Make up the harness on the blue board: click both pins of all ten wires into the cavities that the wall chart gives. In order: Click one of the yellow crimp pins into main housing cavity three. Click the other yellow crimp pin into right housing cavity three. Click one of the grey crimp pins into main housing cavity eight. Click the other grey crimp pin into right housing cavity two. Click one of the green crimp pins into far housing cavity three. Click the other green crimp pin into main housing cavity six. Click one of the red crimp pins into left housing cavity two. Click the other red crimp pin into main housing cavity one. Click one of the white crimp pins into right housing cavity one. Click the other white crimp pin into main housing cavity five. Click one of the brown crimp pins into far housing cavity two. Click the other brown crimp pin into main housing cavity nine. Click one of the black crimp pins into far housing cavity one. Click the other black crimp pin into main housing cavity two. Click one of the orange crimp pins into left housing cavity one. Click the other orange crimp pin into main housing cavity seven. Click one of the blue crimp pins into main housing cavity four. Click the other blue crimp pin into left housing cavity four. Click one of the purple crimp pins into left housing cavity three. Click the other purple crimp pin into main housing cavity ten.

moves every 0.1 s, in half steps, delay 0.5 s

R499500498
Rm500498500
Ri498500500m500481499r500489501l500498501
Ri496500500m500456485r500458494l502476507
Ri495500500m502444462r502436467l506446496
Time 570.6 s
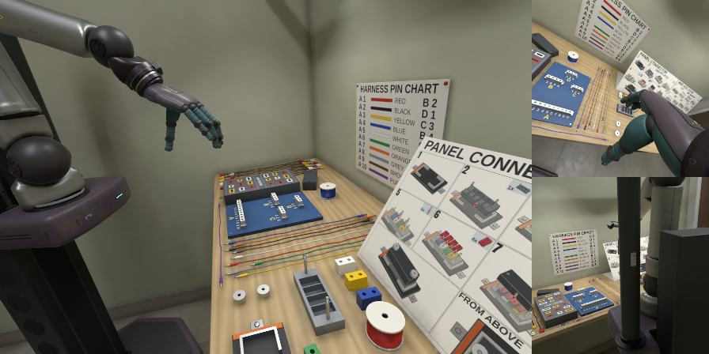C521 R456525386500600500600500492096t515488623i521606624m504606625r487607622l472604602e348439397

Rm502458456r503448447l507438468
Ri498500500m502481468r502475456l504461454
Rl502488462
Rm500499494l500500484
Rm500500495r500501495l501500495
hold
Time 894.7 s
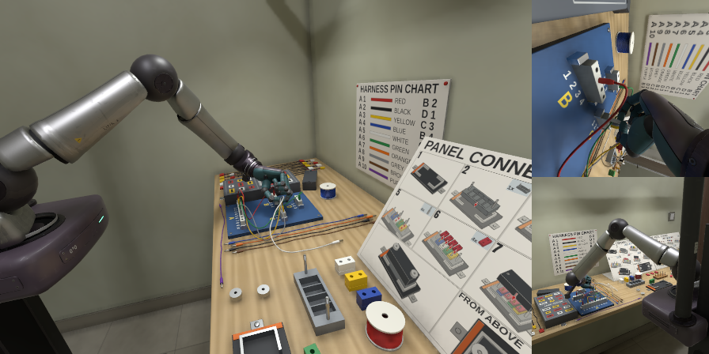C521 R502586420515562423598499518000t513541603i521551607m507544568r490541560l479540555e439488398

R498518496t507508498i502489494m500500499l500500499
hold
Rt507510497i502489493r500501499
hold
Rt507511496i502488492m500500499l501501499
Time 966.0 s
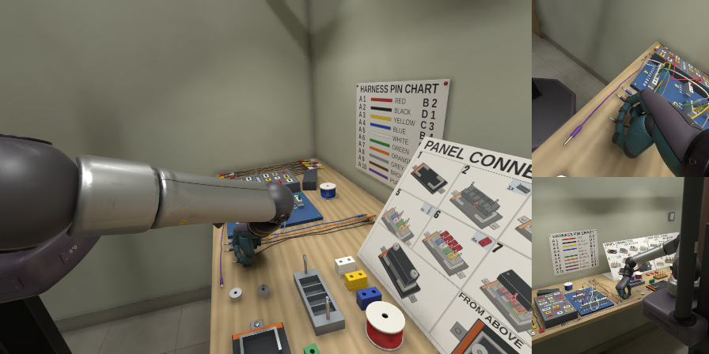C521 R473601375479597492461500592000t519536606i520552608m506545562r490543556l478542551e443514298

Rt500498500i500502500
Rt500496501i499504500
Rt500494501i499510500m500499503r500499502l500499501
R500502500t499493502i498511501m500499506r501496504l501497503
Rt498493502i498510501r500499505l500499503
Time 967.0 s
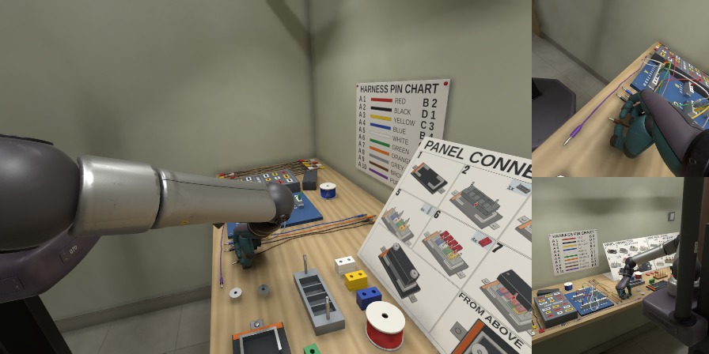C521 R473601375479597491461500592006t519531605i519561607m506544566r490541559l478540553e443514298

R498476501t501511496i502491496m500500497r500500497l501501497
R498450501t500506497i500494498m500500497r500500497l501501498e490478494
R505444502t499501499i498498500m500500497l500500498
R517456508t499496500i497502501m500500497r500501497l500500498
R520476510t499496501i499503502m500500497l500500498
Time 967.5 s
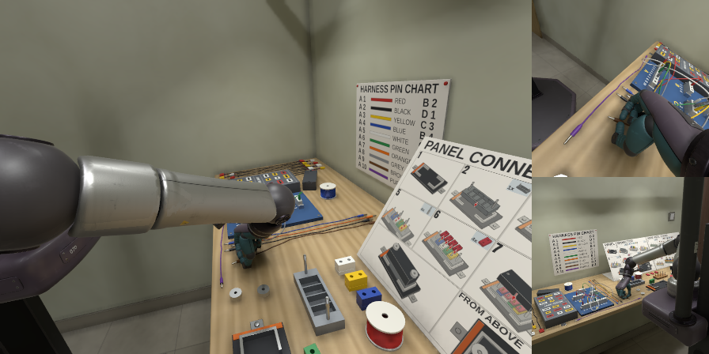C521 R473602375479597491461500592000t519537603i519556604m506543570r490541563l479539557e443514298

R515490508m500501499r500501499l500501499
R506496504t500497502i499504502m500499505r500498505l500498504
Rm500500506r500498505l500499503
Rt500499501m500500506r500498504l501498503
Ri500501500m500501504r500500502l500500502
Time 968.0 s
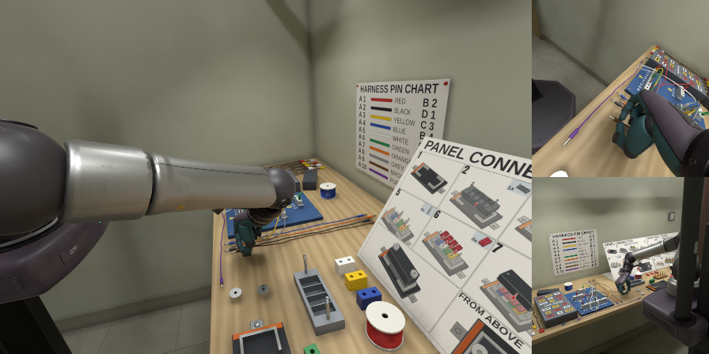C521 R474594376479597491461500592000t518537604i519555605m506543567r490541559l479540554e442511298

Rr500500502
Rm500500502l500500502
Rm500500502r500500502
Rl501500501
Rr500501501l500501501
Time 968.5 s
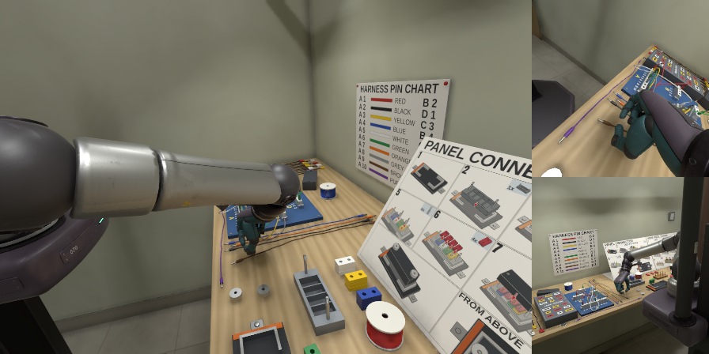C521 R476593377479597491461500592005t518533606i518561608m507543571r490539563l479538556e443511299

hold
hold
hold
hold
hold
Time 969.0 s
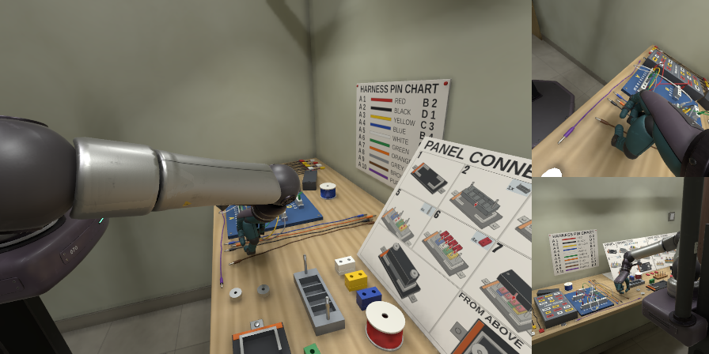C521 R476593377479597491461500592005t518532607i518561608m507543574r490540565l479538559e443511299

hold
hold
hold
hold
hold
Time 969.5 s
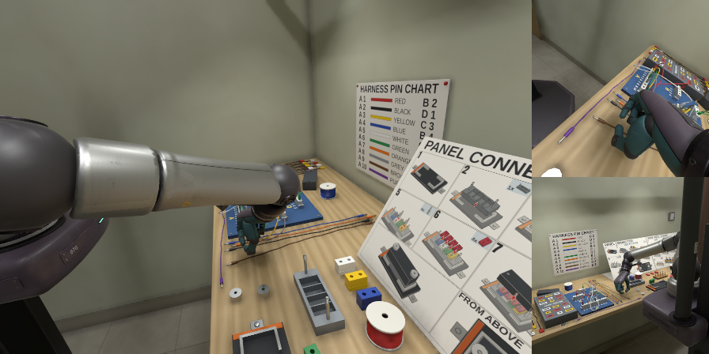C521 R476593377479597491461500592005t518532607i518561608m507543574r490540566l478539559e443511299

hold
hold
R485500496500506500500
R473500490500508500500
R473498490500508500500
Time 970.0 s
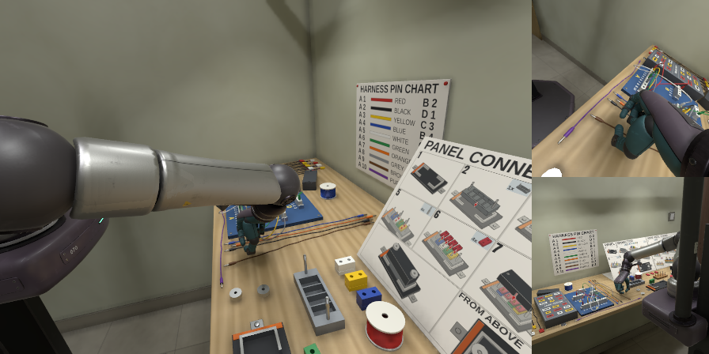C521 R476593377479597491461500592005t518532607i518561608m507543574r490540566l478539559e443511299

R482498495
hold
hold
hold
R481498493500506500500
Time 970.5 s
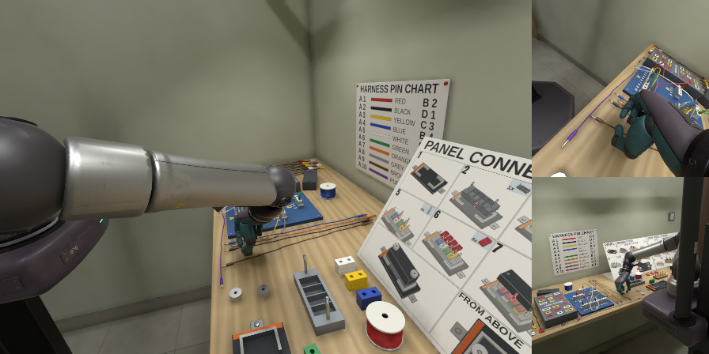C521 R474593376479597492464500593005t518532607i518561608m507543574r490540566l478539559e442510298

R468498489500510500500
R468498489500510500500
hold
hold
hold
hold
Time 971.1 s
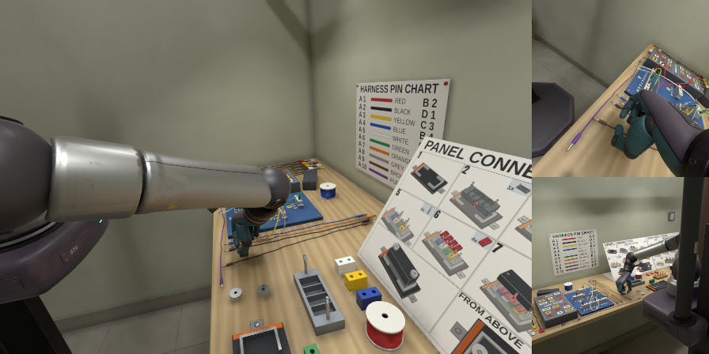C521 R472593375479597492466500594005t518532607i518561608m507543574r490540566l478539559e440509296

R487516495
R479530492
R479540492
R485536496
R493530499
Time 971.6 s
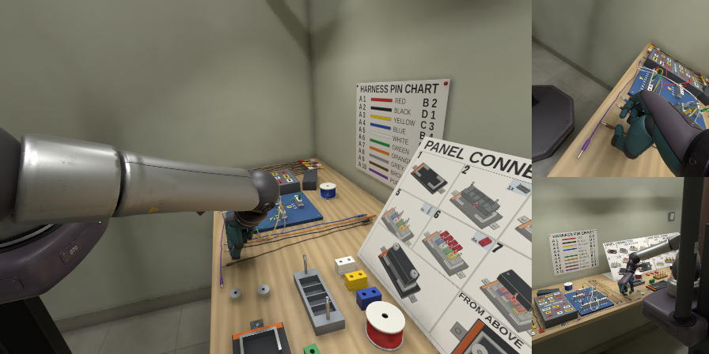C521 R468593374478597493470500595005t518532607i518561608m507543574r490540566l478539559e437507293

R497524499
R500518500
R498514501
hold
Rt499505500i500495500
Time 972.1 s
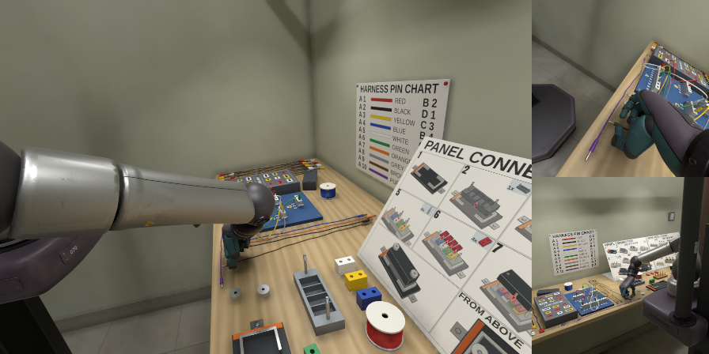C521 R466599373478597493470500595005t518532607i518561608m507543574r490540566l478539559e436509292

hold
hold
R497508499t500502501i501496501
Ri500496501
Rt500501501
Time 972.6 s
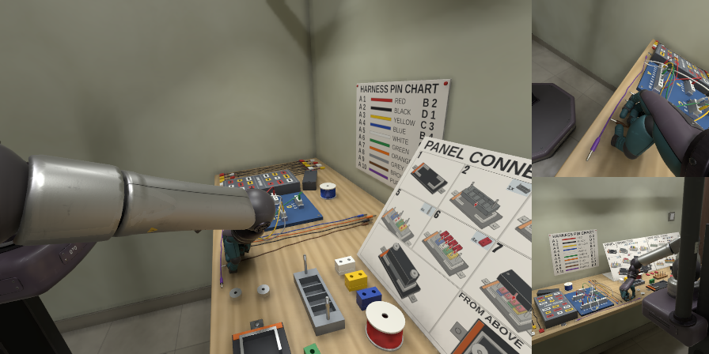C521 R466601373478597493470500595005t518533606i518561607m507543574r490540566l478539559e437511292

Rt500501499i500498499m500500499
Rm500500498r500500498l500500499
Rt500503499i500497499m500500497l500500498
Rr500500498
hold
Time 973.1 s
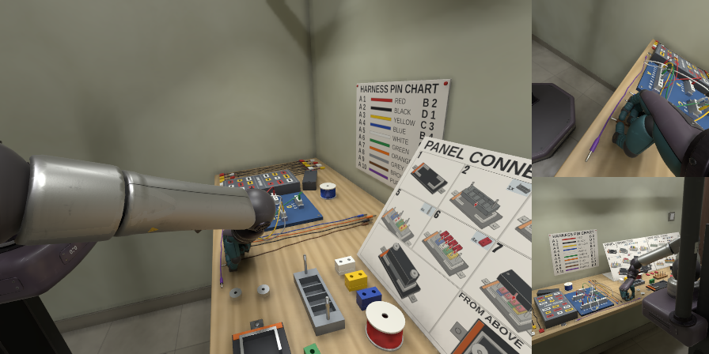C521 R466601373478597494470500595000t518537606i519555607m507543574r490540566l478539559e437511292

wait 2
R499500498
R498492496e495502494
R497484499
R497476499m500500499r499500499l501500499
R498468501t501504498i501496498
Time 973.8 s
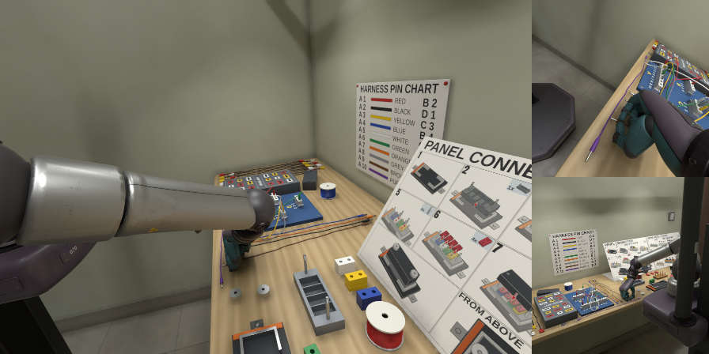C521 R466601373478597494470500595000t518537605i519555607m507543572r491540564l478539557e437511292

R497466499i501495498m500500498r500501498l500501498
R497474499t501505498m500500497r500501498l500501498
Rt500506497i501494497m500500497r500500497l500501498
Rt500507497i501494496m500500497r500500497l500501498
Rt500508496i501493496m500500497l500501498
R498498501
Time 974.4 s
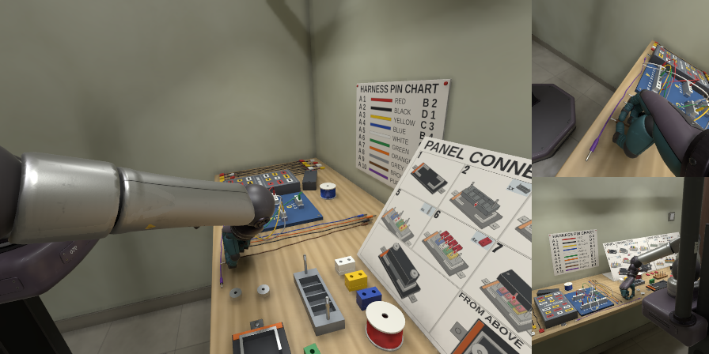C521 R466598373478597493470500595000t518537605i519554608m507544571r490540563l479539557e436510292

Rt501509496i502492495m500501497r500501498l500501498
R500476500496504495500
R503438496488512488500
R508402489480520481500m500501499r500501498l501500499
R517384481475526476500
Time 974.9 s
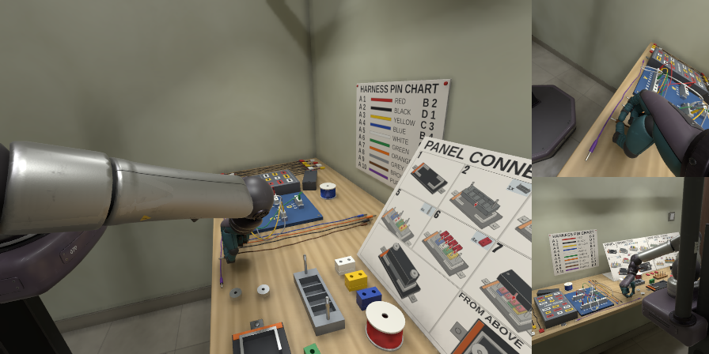C521 R465595373478597493470500595000t518537606i519554608m507544567r490541559l478541554e435508291

R525380473475530474500e435372517
R531380468475532474500t501510494i500490494e429378523
R533380462474534473500t501512493i500488492e422382528
R531380459476534472500t502513492i501487491
R511382457476536472500t502515491i501486490
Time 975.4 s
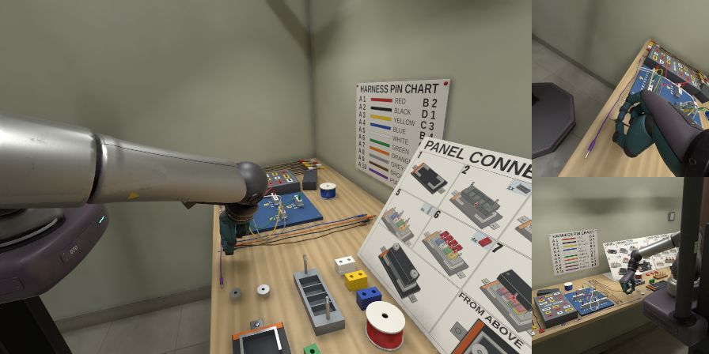C521 R466590372481598490473504596000t518538606i521554608m507545564r490542557l478542552e432499292

R480386458477536471500i501485490
R473406486478536473500t502516490m500499500r499500501
R496434533478536473500i503485490
R531462578478536473500t502517489
R559480605480534472500i503484489e537448633
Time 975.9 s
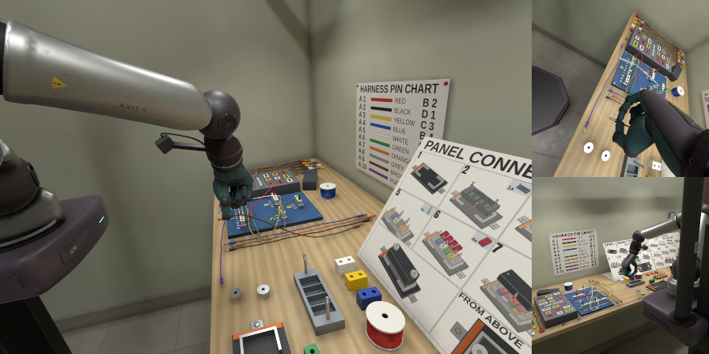C521 R473562364497596473501527596000t518538606i521554608m507545563r490542556l479542551e417473296

R571488612482534471500t502514491i502487491r500501499e556470628
R574490613484534470500t502516490i503485490m500501500e567488619
R575492615485534467500t503519488i504483488e575502615
R578492618485534467500e583516614
R579494620486534467500i504483488e588532615
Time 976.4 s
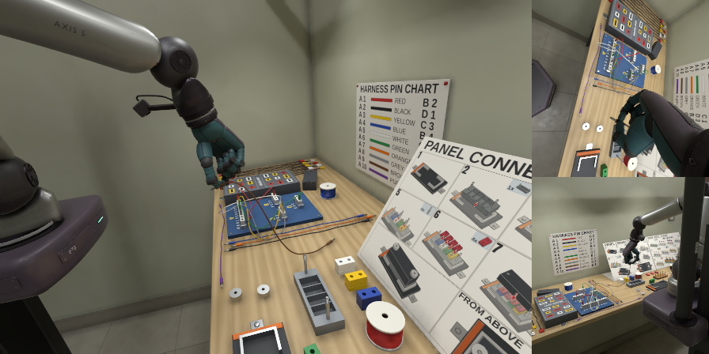C521 R474544364507590458532538587000t518538606i519554608m507545563r490542557l478542551e400451313

R582494621486534465500e588544620
R580498622486534465500e586556625
R580500622486534465500e583568633
R577514616486534465500e577582638
R571540608486532465500
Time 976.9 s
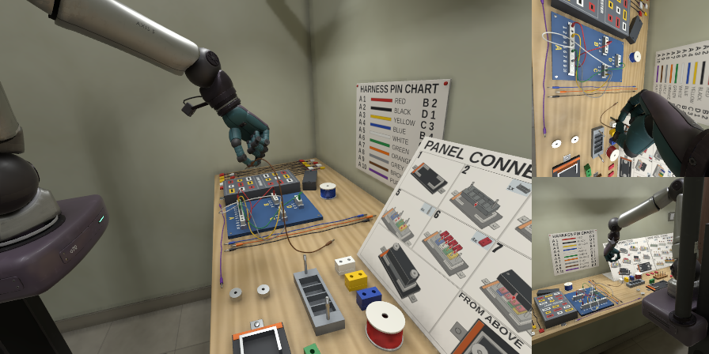C521 R487542385512583445557539572000t518538607i519554608m507545563r490543556l478542551e414449337

R562572594486532465500
R551602580486530467500
R541622563486530465500
R530636544486528465500
R518638529487526468500e520642603
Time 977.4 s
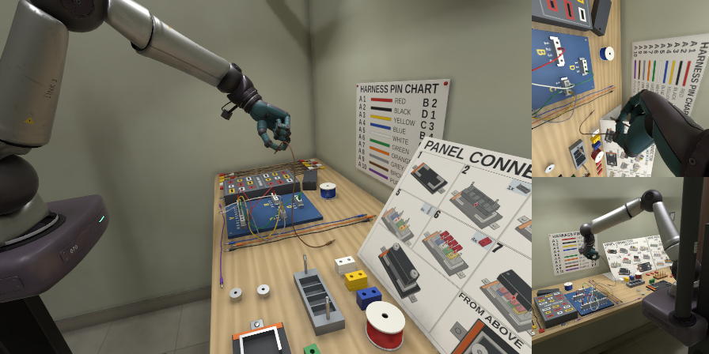C521 R504541410515574435580529552000t518538607i519554608m507545563r490543556l478542551e431460363

R510630515489518477500e515628575
R504612505492512484500
R500580500t502516489i503486490m500500499
R499552498t501511493i502490494r500501499l500500499
Rt501509494i501492495
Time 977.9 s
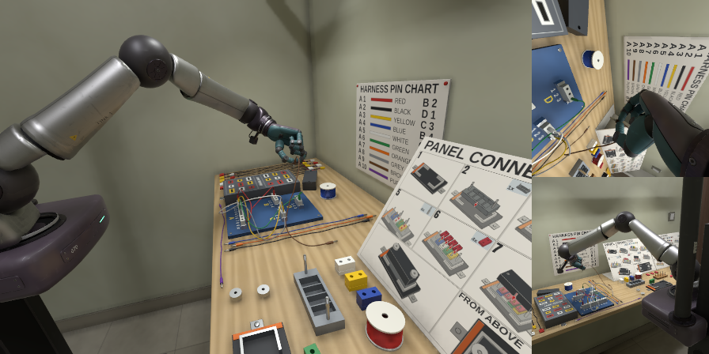C521 R517560429515563424596510527000t518538607i519554608m507545563r490543556l478542551e440484391

R498512496i501492495r500500499
hold
hold
hold
hold
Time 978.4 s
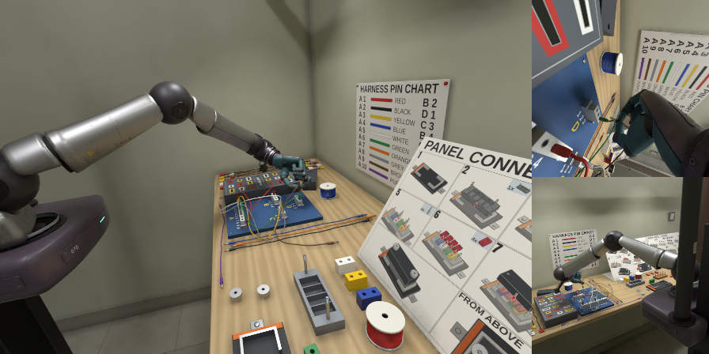C521 R518581431515557419598500518000t518538607i519554608m507545562r490543556l478542551e442503402

hold
hold
R498496496
hold
hold
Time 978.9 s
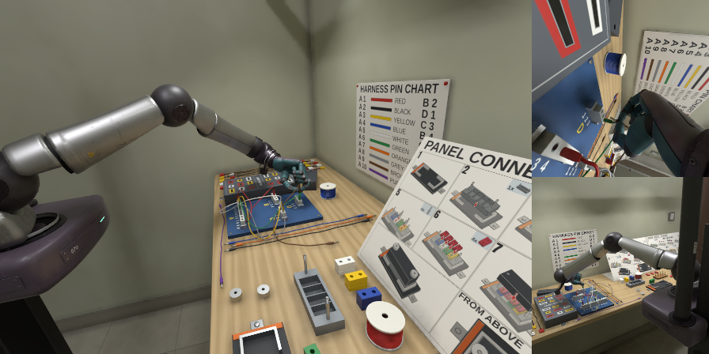C521 R518583431515557419598500518000t518538606i519554608m507545562r490543555l478542550e442504402

hold
hold
hold
hold
hold
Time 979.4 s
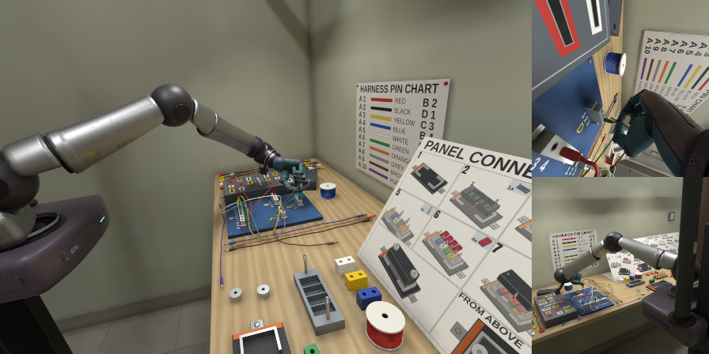C521 R518583431515557419598500518000t518538606i519554608m507545562r490543555l478542550e442504402

hold
hold
hold
hold
hold
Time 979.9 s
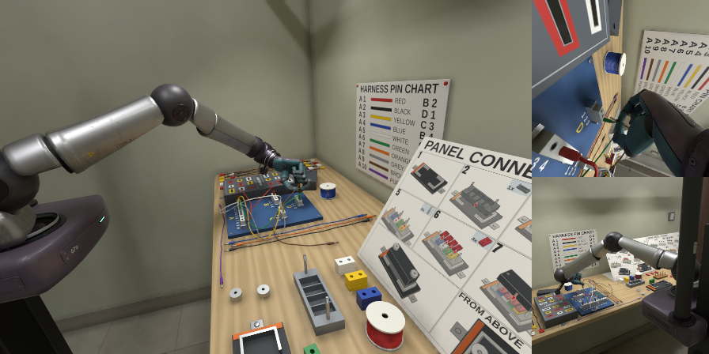C521 R518583431515557419598500518000t518538606i519554608m507545562r490543555l478542550e442504402

hold
hold
hold
hold
hold
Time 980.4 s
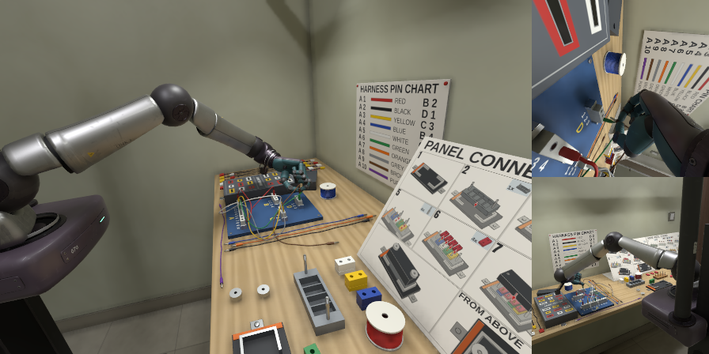C521 R518583431515557419598500518000t518538606i519554608m507545562r490543555l478542550e442504402

R499508498
R497518499
R497522499
R496518500
R494518501t502511494i502490494l500500501
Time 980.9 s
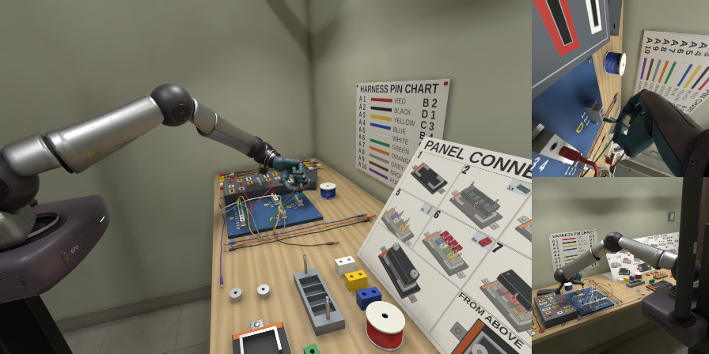C521 R518583431515557419598500518000t518538606i519554608m507545562r490543555l478542550e442504402

R493516503t503512493i502488493
R491514504t504514492i502486491
R490512507t505515491i502485490
R493498508t504512494i501488493
R493498512t504512493i501488492
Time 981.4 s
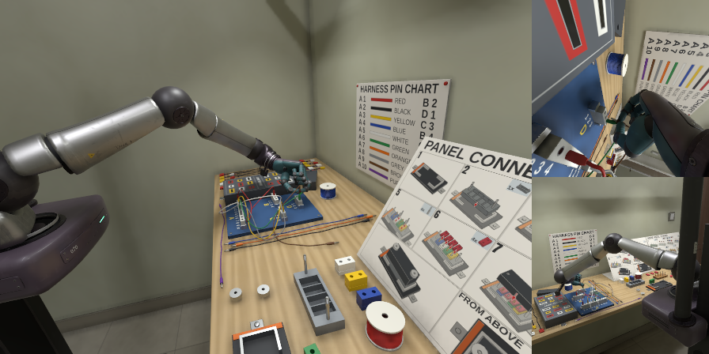C521 R518584431515557420598500518000t517538606i519554608m507545562r490543555l478542550e442505402

R494496512t503511494i502489493
R495498509t503509496i502492495
R494500505
R495502503i501491494
R493504499t503509495i501490493
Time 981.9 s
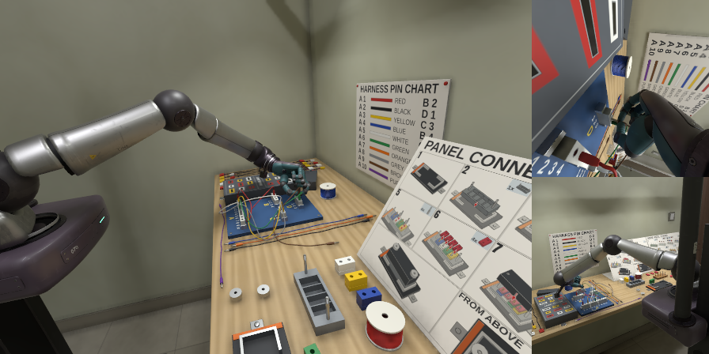C521 R517587432515557420598500518000t517538606i519554608m507545562r490543555l478542551e442507404

Rt503511493i502488492
R496504495t503513492i503487491
R499506494t503515491i503486490
R500506496t503517490i504484489
R501506497t503518488i504483487
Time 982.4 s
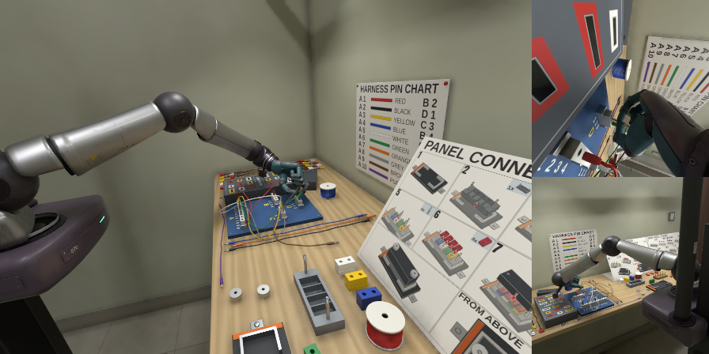C521 R517587434515557419598500518000t517538606i520554609m507545562r490543555l478542551e441508405

R498506501
R496508502
R494508501
R494508496
hold
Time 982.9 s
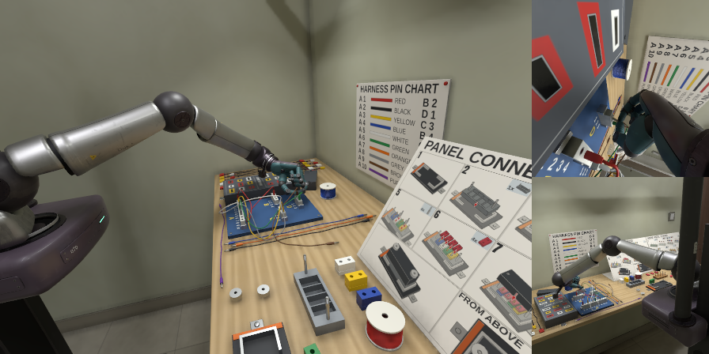C521 R516587434515558420598500518000t518538606i519554608m507545562r490543555l478542551e441508405

R496508497
hold
hold
hold
R496500497
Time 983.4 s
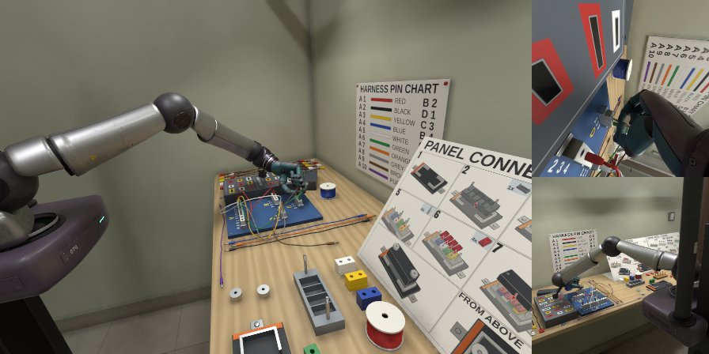C521 R516587434515558420598499518000t517539606i519554608m507545562r490543555l478542551e441508405

R498494496
R503494488
R507494481
R507498481t504514492i503486490
R503500488t503509495i502490493l500500499
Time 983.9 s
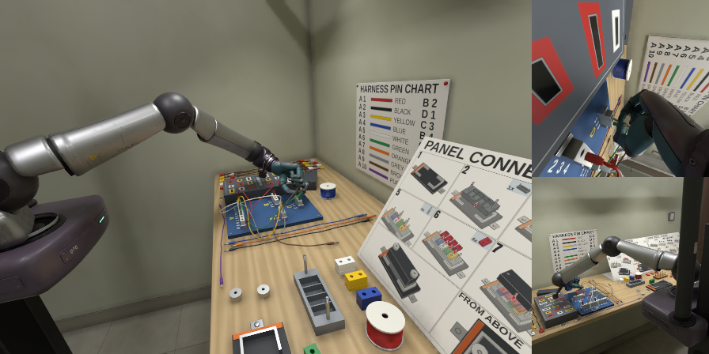C521 R517587434515558420598499518000t517538606i519554608m507545562r490543555l478542551e441508405

R498502496t503508496i502491494
R496502500l501500500
R495502503
R493504503t502509495i500490493
R494504505t502511494i500488492
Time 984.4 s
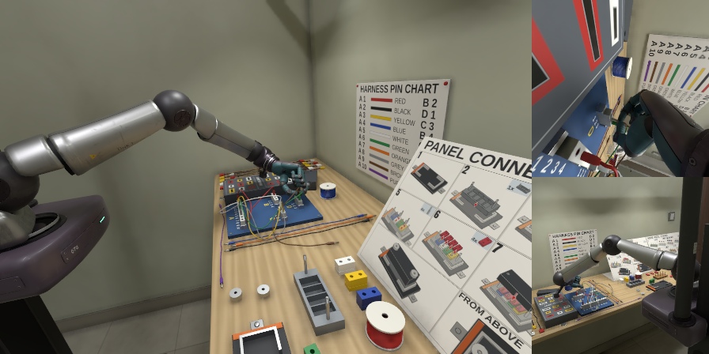C521 R517587432515557420598500518000t517538606i519554608m507545562r490543555l478542551e442507404

Rt502513493i501487491
Rt503515491i503486490
Rt503517490i503484489
Rt504518488i504483487
hold
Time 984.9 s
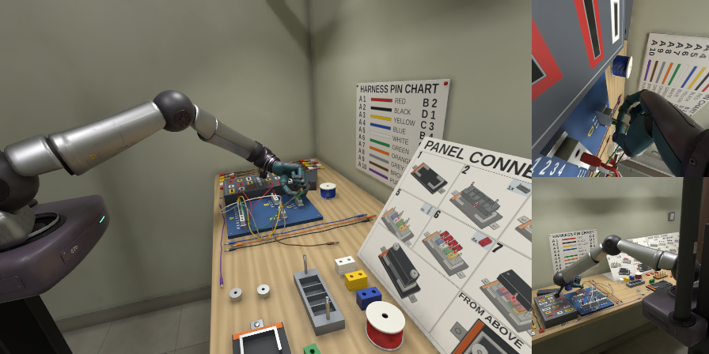C521 R517587432515557419598500518000t518538606i521554608m507545562r490543555l478542550e442507404

hold
hold
hold
R495502503
hold
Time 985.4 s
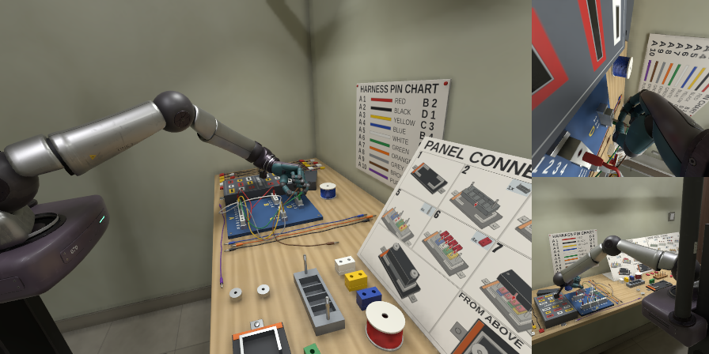C521 R517587433515557419598500518000t518538606i519554608m507545562r490543555l478542550e442508404

R494502507
R494502510
Re502512504
R491504509
hold
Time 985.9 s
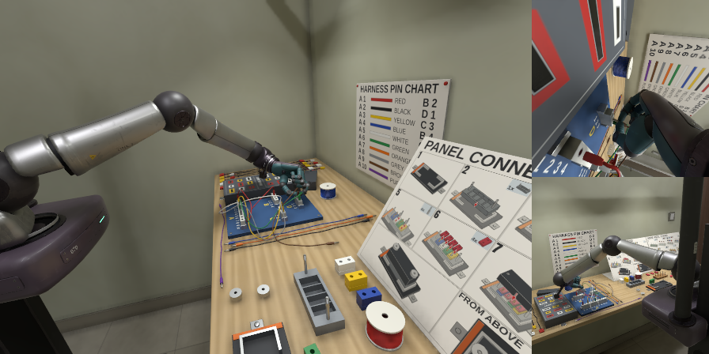C521 R517587433515557419598500518000t518538606i519554608m507545562r490543555l478542550e442508404

R492506506
R493508503
R495508503
R496508502
R497508504
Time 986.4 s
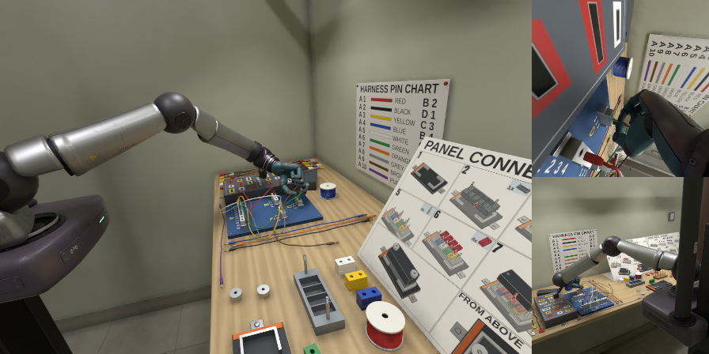C521 R517587433515557419598500518000t518538606i519554609m507545562r490543555l478542550e442508404

R495508504
R494508505
hold
hold
Rt503517490i504482486
